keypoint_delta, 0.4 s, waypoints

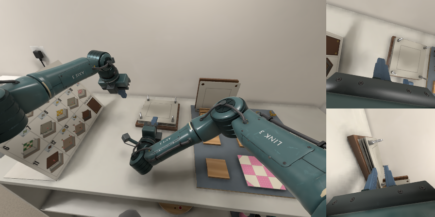R -35 436 465, 16 8 98, 1 -100 8, 21. L -180 355 559, 14 90 41, 99 -9 -15, 0. Base. Head -12 38. Camera 493, 0 61 79, 100 0 0

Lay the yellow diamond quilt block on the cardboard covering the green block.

R499500494500500500500500500 L500500499500500502500500501 B500500500 E500500
